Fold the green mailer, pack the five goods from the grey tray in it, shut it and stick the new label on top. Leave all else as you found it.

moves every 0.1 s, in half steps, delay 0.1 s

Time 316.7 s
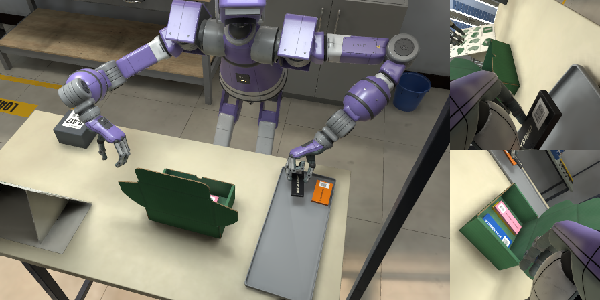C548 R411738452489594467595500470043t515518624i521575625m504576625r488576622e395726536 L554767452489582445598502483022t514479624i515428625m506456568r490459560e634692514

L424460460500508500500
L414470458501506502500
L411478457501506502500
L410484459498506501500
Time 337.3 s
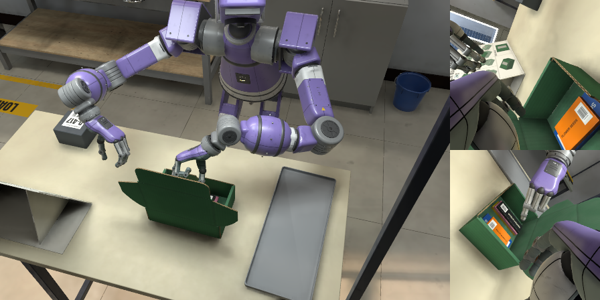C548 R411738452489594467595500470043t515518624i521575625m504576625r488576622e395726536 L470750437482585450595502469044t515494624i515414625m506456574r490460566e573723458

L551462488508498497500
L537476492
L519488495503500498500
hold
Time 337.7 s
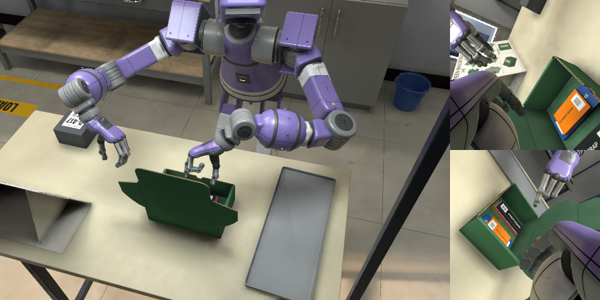C548 R411738452489594467595500470043t515518624i521575625m504576625r488576622e395726536 L478744436484587453595502470044t515494624i515414625m506456574r490460566e579719459

hold
hold
Lt500501501i500497500m500500501
Lt500511500i500485497m499496513r500500506
Lt498527495i502474492m498476533r498491529
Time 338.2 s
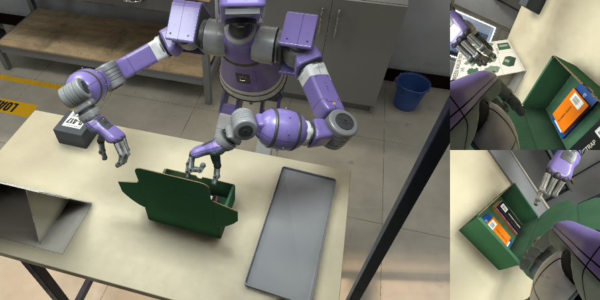C548 R411738452489594467595500470043t515518624i521575625m504576625r488576622e395726536 L478744436484587454595501470044t515494624i515413625m506456575r490460566e579719458

Lt498534488i505466486m497436537r496453548
Lt500529483i505471484m499422519r494424536
Lt501517487m500443501r498423508
Lm501475494r502454490
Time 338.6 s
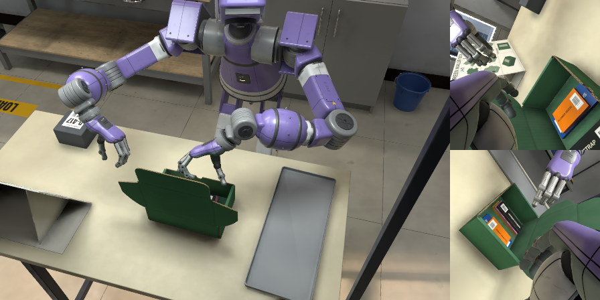C548 R411738452489594467595500470043t515518624i521575625m504576625r488576622e395726536 L478744436484587454595501470096t514529614i520377612m504399617r486418616e579719458

Lt501503497m500490495r503482492
Lr502493496
R507496492500494500500t500494500i500506500m500506500r500506500 L505494491500506500500t500496504i500505505m500501503r500501502
R521488478497482500500 L516482475502518499500t500495504i500503503m500502502
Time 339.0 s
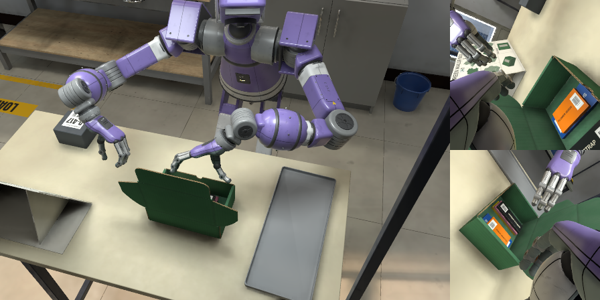C548 R411738452489594467595500470043t515518624i521575625m504576625r488576622e396725535 L478744436484587454595501469096t515536607i521370607m504370608r488371606e579718458

R533480467496474501500 L525470458502526499500t500499501i500501501m500501501r500502502
R536476462496472501500t500493500i500507500m500507500r500507500 L529466452503528498500t500497503i500505504m500505504r500505504
R536476462496472501500t500496500i500504500m500504500r500504500 L527466454503528498500t500492506i500511508m500510508r500510508
R536476465494472499500t500492500i500508500m500508500r500508500 L527466456503528498500t500489507i500511508m500511508r500505504
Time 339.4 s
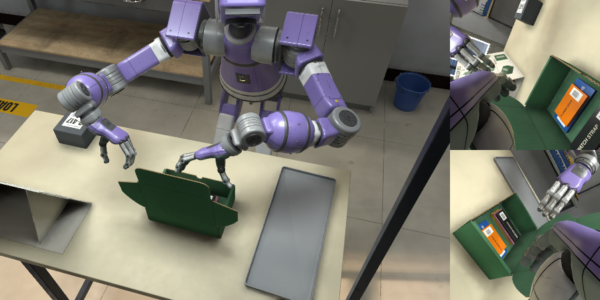C548 R417735446494593463599500485056t515511624i521582625m504583625r488583622e399724527 L482739429478588457589500455096t515533610i521374610m504373611r487374609e580715458

R534478466494472499500t500497500i500503500m500502500r500503500 L527468456502528499500t500493504i500503501m500501499r500504503
R534478466496474501500t500493500i500507500m500507500r500507500 L526468455502528499500t500505497i500501501m500501501r500503502
R536478462496472501500t500497500i500503500m500503500r500503500 L526468455502530499500t500501500i500505504m500506505r500509506
R536480462496472501500t500492500i500508500m500508500r500508500 L526470455503528498500t500495504i500510507m500511508r500512507
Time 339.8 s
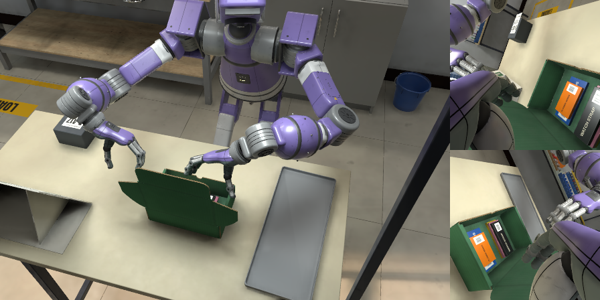C548 R425730438503591460600500507072t515503624i521591625m504591625r488591622e405720513 L488731419470589465577501436096t515526615i521382617m504381617r487382615e576710456

R536482462496472501500t500488500i500508501m500511500r500510500 L524476453503528498500t500491505i500511506m500511506r500506503
R535484463494474499500t500487499i500512499m500513500r500513500 L523482454502528499500t500492505r500505502
R527498466496480501500 L512500463502522499500t500492504
R516524475i500504499 L499524476t500497500i500502501m500501500
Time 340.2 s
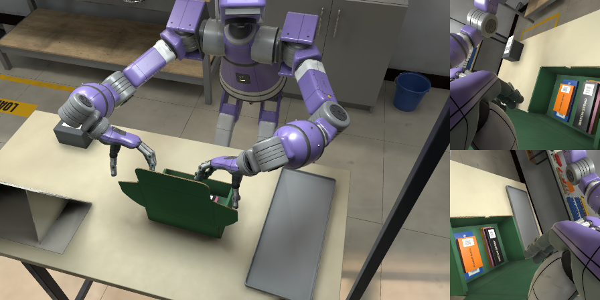C548 R432726431511590458597500525095t515491624i521601626m504602626r488602622e411715504 L493727411465590473564502423096t515519620i521393623m504393625r487391620e568706454

R508540481498498501500 L489542486499502498500t500487502i500509503m500505501
R505544484 L484544489t500497501i500500501m500501500
R505540481 L484540489499500498500t500493503i500501500m500501501
R504538482 L486538488t500507499i500495499m500498500
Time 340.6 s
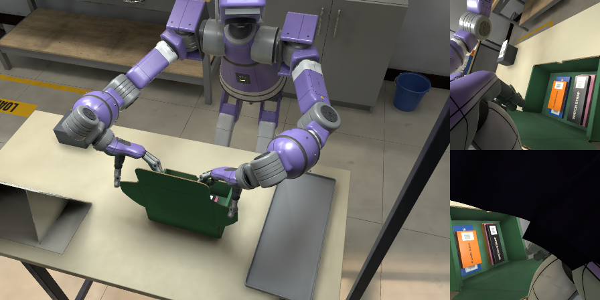C548 R435734426512590458596501529096t515488623i521605624m504605625r488606622e415717501 L491735407464590475559502420096t515510623i521398625m504396625r488393621e561708453

R502530486 L488530491t500502499i500499500m500499500
Li500498500
R502502499
L500500500
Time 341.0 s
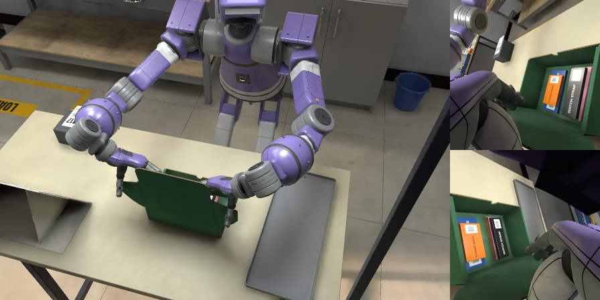C548 R435739423512590458596501529096t515488623i521605624m504605625r488606622e416717500 L489740406464590475560501420096t515512623i521395624m504394625r488393621e559709453

R500500500 Lt500501501
hold
R501502502500506500500i500501500r500497500 L498500501500494500500t500498501i500501500m500503500r500503500e514498499
R504504502500516500500t500507502i500496501m500497500e485516517 L498498504500484500500e531504501
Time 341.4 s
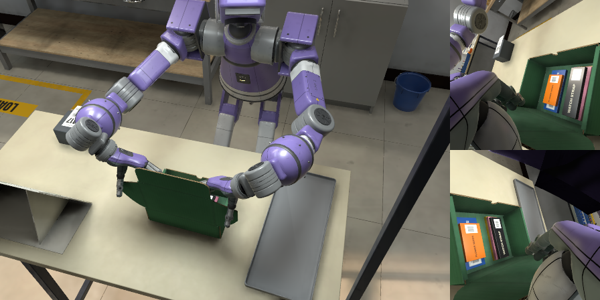C548 R435739423512590457596501529096t515488623i521605624m504605625r488606622e416718500 L489740405464590475560501420096t515512623i521396625m504394625r488393621e559709453

R504506505500522500500t500501501i500499501m500498500r500499500e481520525 L502498506500478500500t500494502i500503500m500505500r500506500e538510503
R500500510500520500500t500504501i500496501m500495500r500497500 L507498509500480500500t500492502i500498500m499500500
R497500512502516499500i500498500m500495500r500496500 L512500509502482499500t500484503i500501501m500502501r500504500
R497500512502516499500t501500500i500495500m500495500 L511500507502484499500t501473502i500508502m500505501
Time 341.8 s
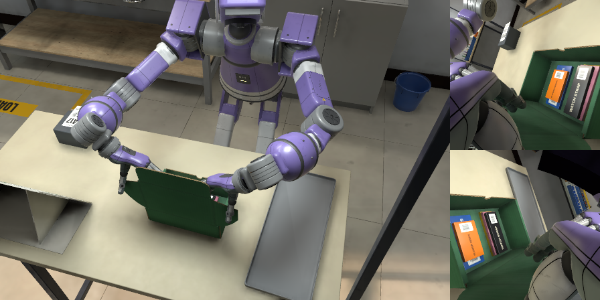C548 R436739424506590456599501515095t514491624i521601626m504602625r488603622e413721504 L490739407469590470570501429091t514505625i520401626m504398625r488398621e566710454

R500500513502516499500i500496500m500495500r500496500 L507500509500484500500t502464499i500518503m500510501
R501500512500518500500i500496500m500495500r499495500 L506500511500482500500
R503500510500518500500i500496500m500495500r499495500 L505498509503482500500t502479496i500510500m500507500r499507501
R503500510499518498500i500496500m500495500r499495500 L502498509503482500500t502484493i500513494m500517497r499512501
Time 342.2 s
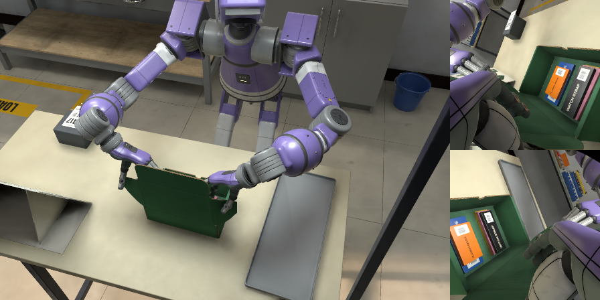C548 R436739427500590457600501502090t513490623i521595626m504594625r489600621e410725510 L492739409473591467579501439040t515470625i520422629m504408626r488399621e573712455

R502500509500520497500i500496500m500495500r499490500 L500498510500482500500t502492495i500508495m500514498
R503500508502520499500i500496500m500495500r499494500 L500498510500480500500t501508500i501497496m500505499
R506500508500520500500i500496500m500495500r498489501 L500498510502480499500t501512502i501495500m500505501r499515501
R508500507500520500500i500496500m500495500r498493501 L499498508502480499500t501518503i501491501m500499501r499512501
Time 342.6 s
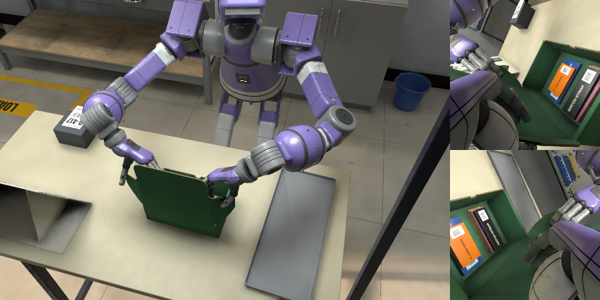C548 R436739429495590457599501490084t512490623i521589626m504588625r489595621e408727513 L492739411478591465586501449036t513474623i521425625m504420625r489407621e577712456

R506500505500516500500i500496500 L499500508500484500500t502520501i500490500m500495500r499510500
R504500502500510500500t503506502i500499500m500499500r499493500 L500500503500490500500t503518500m500493500r498506500
Rt503520504i500494500m500497500r499491500 Lt504513499r498505500
R499502498t503533503i500487499m500493499 Lt503507500
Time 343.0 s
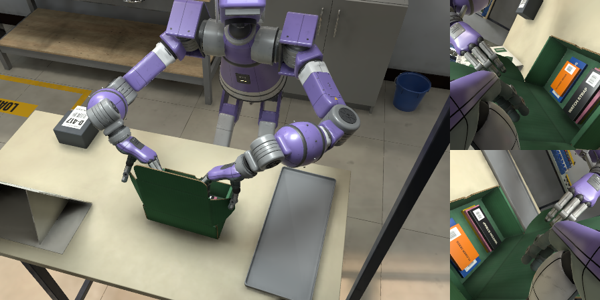C548 R437739430492590458599501483079t512492624i521586626m504585625r488590621e407728514 L492739412481591463590501455063t514494624i521416625m504416625r488415622e579713457

Rt503538501i500483498m500491498 Lt503503500
Lt501494501i500503500m500501500r500502500
Rt503522494i500489498m500491499r500493500 Lt500483501i500507500m500504500r500503500
Rt503524489i499478496m501476498r500488500 Lt501474499i500511499m500506499
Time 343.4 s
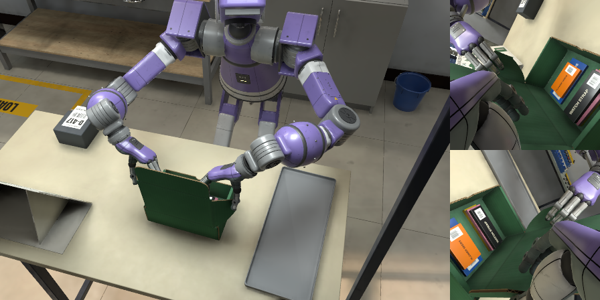C548 R437739430492590458598501482031t515526626i521569624m504576623r488583622e407728515 L492739412481591463590501456067t515498624i521417625m504416625r487419622e579712457

Rt501513493i500484498m500480499r500484500 Lt501475498i500510499m500506499
Rt500502498i500494500m500489500r499482500 Lt501485498i500507499m500505499
Rt500495501i500501502m500497501r499481500 Lt500512501i500489501m500494501r500494500
Rt500496501i500503502r500484499 Lt499518501
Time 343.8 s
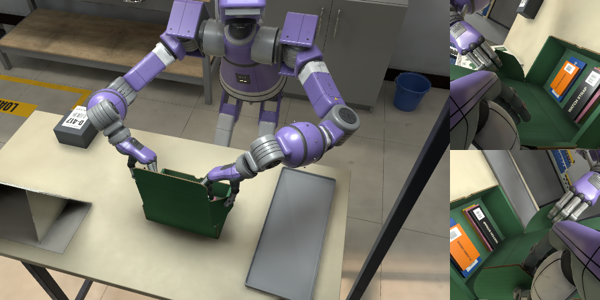C548 R437739430492590458598501482007t515533622i521553622m504556623r488566622e407728515 L492739411481591463590501456036t516477623i521428624m504423624r487421622e579712457

Rt500497501m500499501 Lt500519501r500494500
Ri500501501m500499501r500494499 Lt500511499i500497500r500496500
Lt501506499
Rt501501501r500498500 Lt501501499
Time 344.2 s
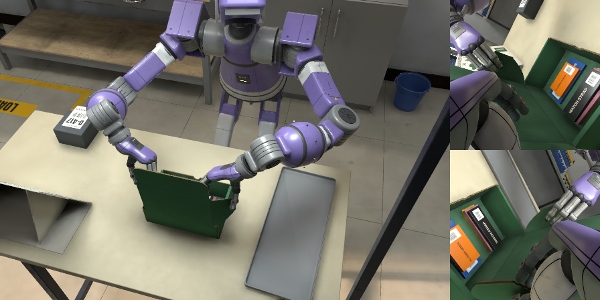C548 R437739430492590458598501482014t514527624i521556624m504555625r488553621e407728515 L492739412481591463590501456067t514498624i521415626m504415626r488414622e579712457

Rt501501500 Lt502499500
Rt501501500i500501500 Lt502497501
Rt501501500r500499500 Lt502496501
R500500500502504499500t501506499i500498500m500499500 L498502501500496500500t501494501
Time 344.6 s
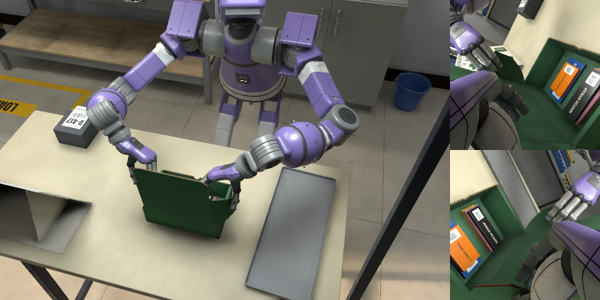C548 R437739430492590458598501482015t514525624i521556624m504554625r488552621e407728515 L492739412481591463590501456067t515497624i521415626m504415626r488413622e579712457

R503500500502508499500t502512497i500495499m500497499 L495502504500490500500t501494500r500501500
R503502500500510500500t502517495i500492497m500496498 L492502506500486500500t501494500
R503502500500512500500 L492502506500486500500t501494500r499501500
R503500500500512500500t502513496i500494498m500496499r500497500 L492502506500486500500t500495500e506492501
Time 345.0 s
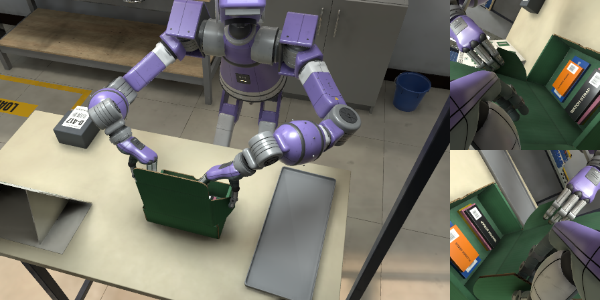C548 R437739430489590459597500476001t515534622i521549622m504551623r488551621e407729515 L491739412484591462593501463063t516493624i521415626m504415626r488415621e580712457

R506500501500512500500t502510498r500498499 L494502505502486499500t500495500
R506500501500512500500i500497500r500498499 L494502505502486499500r499500500
R503500500500512500500t502512497i499496500m500496500r500498499 L492502506500486500500t501496500
R503502500501512502500t502513496i499495499m500496499 L492502506500486500500
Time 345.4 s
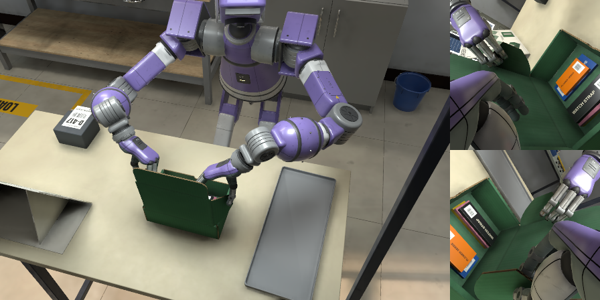C548 R438739430486590460595500469000t515534623i521548623m504550624r487550621e407729516 L490739414488591461596501471061t515491624i521415626m504415626r488415621e580711457

R503502500501512502500t502514496i499494498m500495498 L491502505500484500500
R503502500502512499500i500494498m501494498 L492502503502484499500t502497501
R502502499502512499500t503515495 L492502503500486497500r499498501
R502502499500510500500 L494502502499490498500
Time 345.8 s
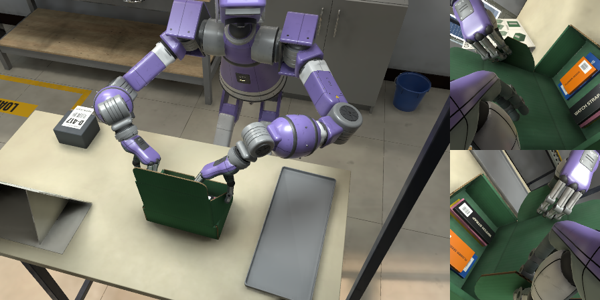C548 R438739430483591462592501461000t514534623i520547624m504549625r487550622e407729517 L489739415492592461598500481059t514489624i521415626m504415626r488416621e580711457

L496502501500494500500t502499500
Lt502500500r499497500
Lr499496500
Lt503501500
Rt505525490i499490495m500492496r501497499
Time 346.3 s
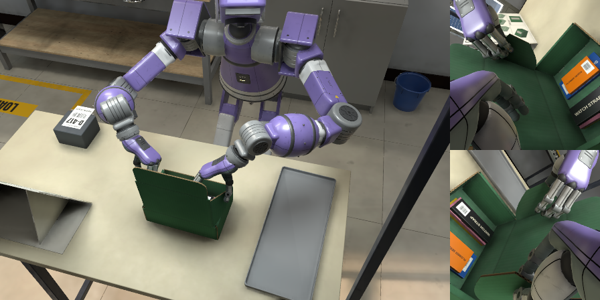C548 R439739430481591462591501458000t514534623i521547624m505548625r487550621e407730517 L488739415494592460599500484059t515490624i521415626m504415626r488416622e580711457

Rt505531486i499487493m500490494 L498502501
R502504499t506532485i498485493m500489494 L497502502t502500500r499496500
Rm500489494 L495500504
R503504498 L495500504
R503504498 L495500504t501500500
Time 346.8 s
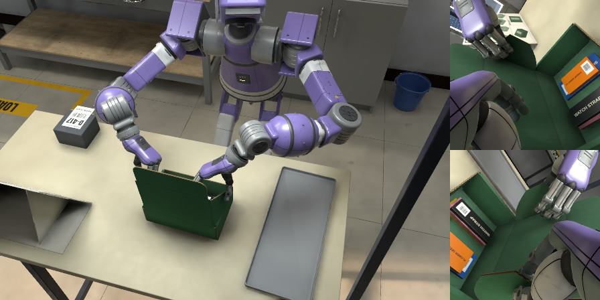C548 R439739430481591462591501458000t515534623i521546624m506547625r488549621e407730517 L488739416494592460599500484061t516491624i521415626m504415626r487413622e579711457

R503504498 Lr500499500
R503504498
Lr500501500
R503504498 Lr500502500
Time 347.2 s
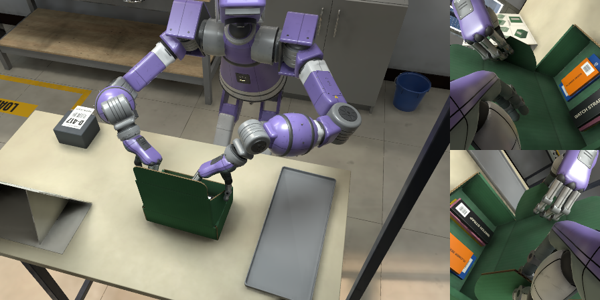C548 R439739430481591462591501458000t515534623i521546624m505547625r488549621e407730517 L487739416494592460599500484061t516492624i521415626m504415626r487412622e579711457

hold
hold
Rt505532485i498485492r499500500 Lt500498501
hold
Lt500498500
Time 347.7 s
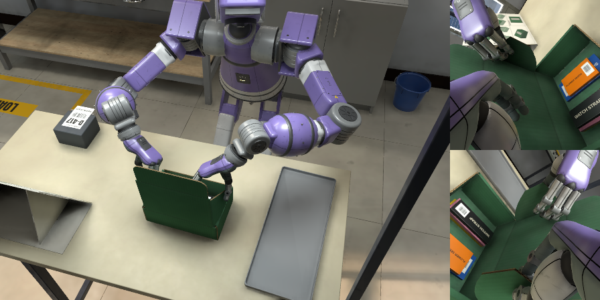C548 R439739430481591462591501458000t515534623i521546624m505547625r488548621e407730516 L487739416494592460599500484062t516492624i521415626m504415626r487414622e579711457

Lt500497500
hold
Ri499484491r500500501 Lt500498500
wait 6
Lt500498499
hold
hold
Lt501499500
hold
L500500500500504500500t501504501i500495500m500495500r501496500
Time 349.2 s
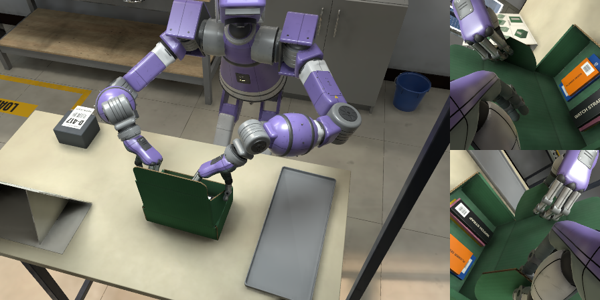C548 R439739430481591462591501458000t514534623i521546624m505547625r488548622e407730516 L487739416494592460599500484060t515491624i521415626m504415626r487414622e579711457

L500500500500514500500t501507501i500494500m500494500r501495500
L502500499501520502500t501507501
L502500499501518502500t501504500r500498500
L502500499500512503500
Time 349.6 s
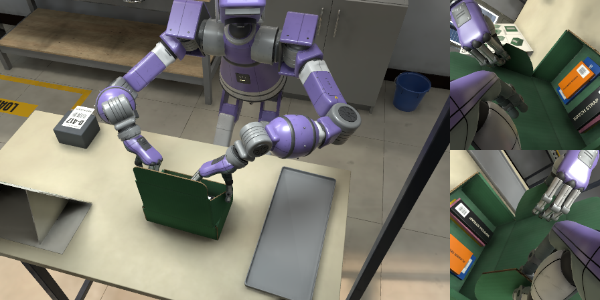C548 R439739430481591462591501458000t514534623i521546624m505547625r488548622e407730516 L487739416489592462597501475074t515499625i521410626m504410626r488409622e579711457

hold
L499502498500502500500t500499500
Lt500498500
Lt500499500i500504500m500505500r500505500
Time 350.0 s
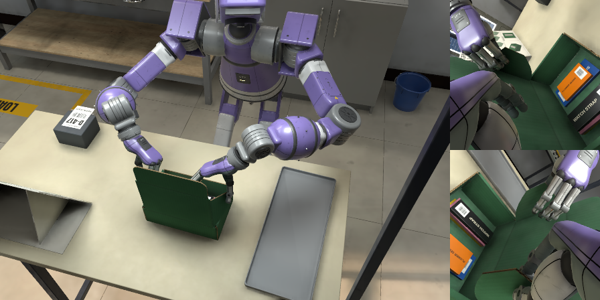C548 R439739430481591462591501458000t514534623i521546624m505547625r488548622e407730516 L487739416487592462596501471075t515500624i521410626m504410626r488409622e579712457

hold
Rt506533485i498483491m500489494r500501501 Li500504500m500505500r500505500
Li500504500m500505500r500505500
Li500504500
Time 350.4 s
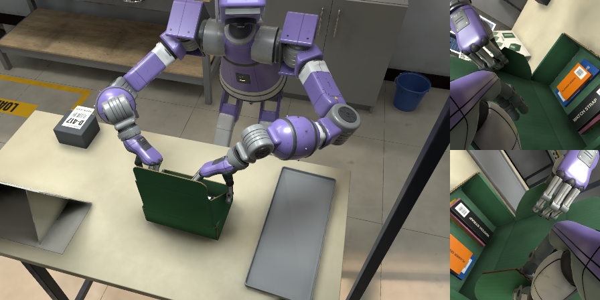C548 R439739430481590462591501458000t515534623i521546624m505547625r488548622e407730516 L487739416487592462596501471071t515500624i521414626m504415626r488414622e579712457

Lt500495501i500501500m500501500r500504500
Lt500483501i500505500m500502499
Lt501471499i500512499m500505499
Lt502465495i500517498m500508498
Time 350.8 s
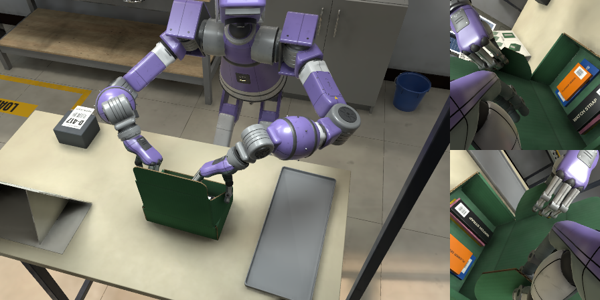C548 R439739430481590462591501458000t515534624i521546624m505547625r488548622e407730516 L487739416487592462596501471058t515492625i521419626m504418625r488419622e579712457

Lt501476496i500511499m500506499
Lt500479494i500514497m500514498r500505500
Lt500488496m500513499r500511500
R502506499t506533484m500489492 L498498501500498500500i500509498m500511499r500515500
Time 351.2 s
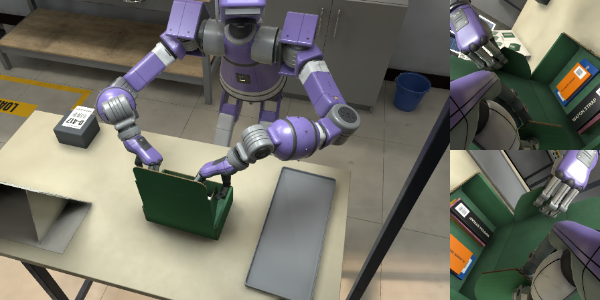C548 R439739430481591462591501458000t515535624i521546624m505547625r488548622e407730516 L487739416487592462596501471012t517463621i521440622m504434623r488424622e579712457

Lt501487495i499508498m500507499r500512500
L498498501500494500500t500493498i500503500m500502500
L498500501500492500500t501490496i500503499m500502500
L498500501499490498500t501489496i500504499
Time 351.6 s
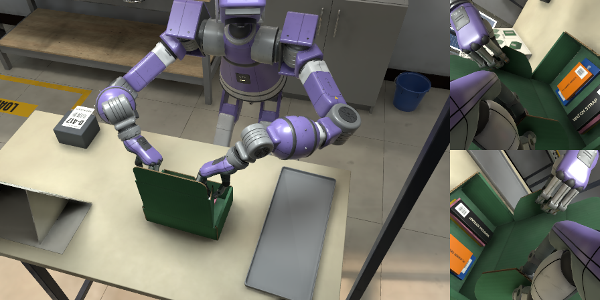C548 R439739430481591462591501458000t515534624i521546624m504547624r488548622e407730516 L487739416488592461596501474003t517460620i521444622m504440622r488436622e579712457

Rt506532485m501489494r499502501 L499500498500490497500t501483493i499511497m501509499r500502500
L499500498502492499500i499512497r500508500
Lt501483493i500514496m500508499r500509500
Lt502481492i500515495m500506499r500508500
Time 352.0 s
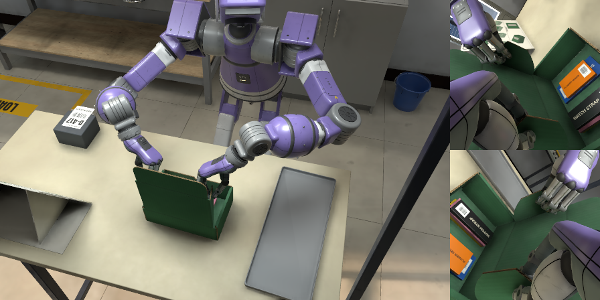C548 R440739430481591462591501458000t515534624i521546624m504547625r487548622e407730516 L487739416491592461598500479000t517458620i520445623m505446623r488441622e579711457

Lt502479491i500516494m500506499r500506500
Lt502478489i499516493m500507498r500505500
R501506502498500501500 L501504502496500501500t502476489i498517493
R503510508490500503500 L503508510490500503500t501475488
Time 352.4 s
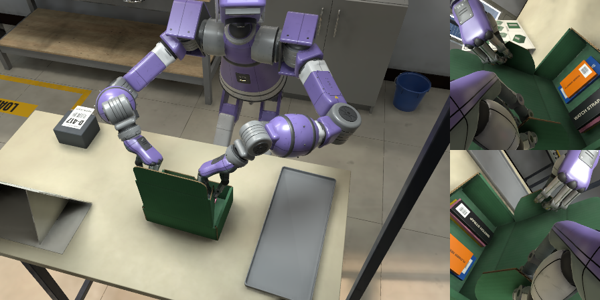C548 R440739430481590462591501458000t515534624i521546624m503546625r487547622e407730516 L487739416491591461598501480000t518460622i525448624m504448624r488448622e579711457

R506514518482500506500 L506514521481500505500r501505497
R508518527475500510500 L509518528473500508500e545514518
R509520528470500510500t506533484i498482490 L512522529469500509500e550518522
R510524530467500510500 L510524530467500510500i499517492r500503499e548524526
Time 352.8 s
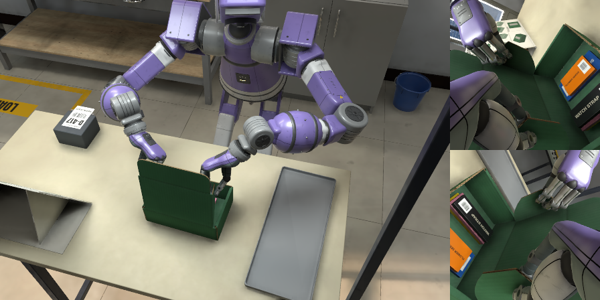C548 R441741435476581447591499458000t515534624i521546624m503547625r487548622e404735527 L489741421486582445598502479000t517459622i521447624m504448624r488449622e588714460

R509526528469498509500 L510526530467500510500
R508528527467498510500 L510528530467500510500
R508528524470500510500 L510528525470498510500
R507528522472500509500 L507528522470498510500
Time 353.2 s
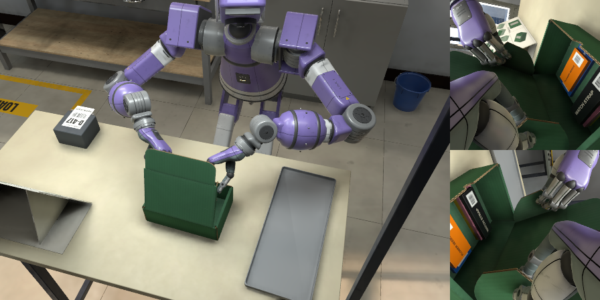C548 R443744440471565430591496459000t514535623i520546624m503547625r487548622e402741541 L491745426481567428598505479000t516459622i518447624m504448624r487449622e595721466

R506526518475500510500 L506526518472500509500
R505524514478500507500 L507522515478500507500
R503518508484500505500 L505516509484500505500
R501512504 L501508504
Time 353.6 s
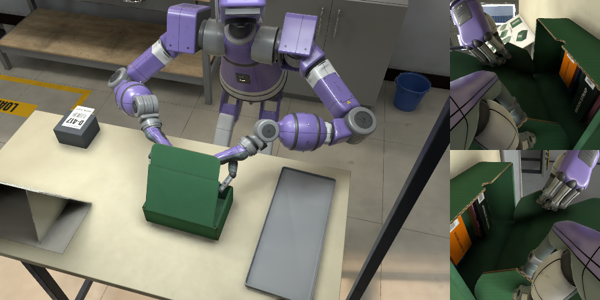C548 R444748443468551420591494460000t514535623i520546624m503547625r487548622e403745551 L492749429478553418597507478000t516459622i518447624m504448624r487449622e599729472

hold
R499504498 Lt504475487i502518491r500502499
hold
R500508500498500501500 L501504502496500501500
R501516504490500503500 L502512506488500504500
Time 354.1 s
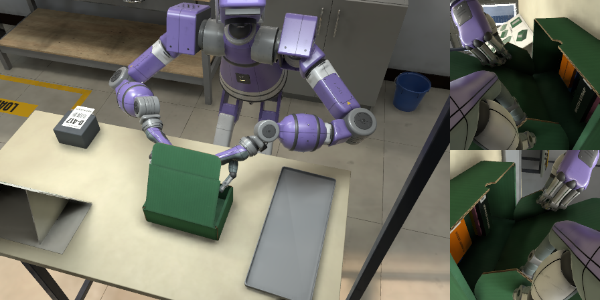C548 R444748443468550419591494460000t514535623i520546624m503547625r487548622e403745552 L492749430477551417597506477000t516459622i518447624m504448624r487449622e599729472

R503526510482502506500 L504520512481498508500
R504532512473502508500 L504528515475498510500m501507497r500501500
R504536512470500510500 L504532515470500510500
R504538512470500510500 L504532515470500510500
